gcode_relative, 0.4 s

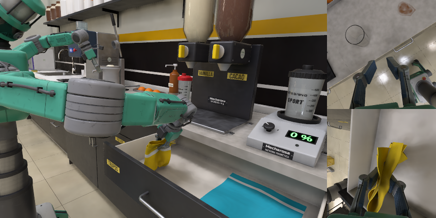R 483 -426 852, 4 55 -83, 7 -83 -55, 4. L 519 243 1100, 44 -12 -89, -27 -96 0, 26. Base. Camera 21 -979 1188, 63 74 -25, 77 -64 4

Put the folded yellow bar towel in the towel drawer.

T1 G91 G1 X3.9 Y-44.5 Z-30.3 A3.4 B-0.1 C-0.4 S0.0
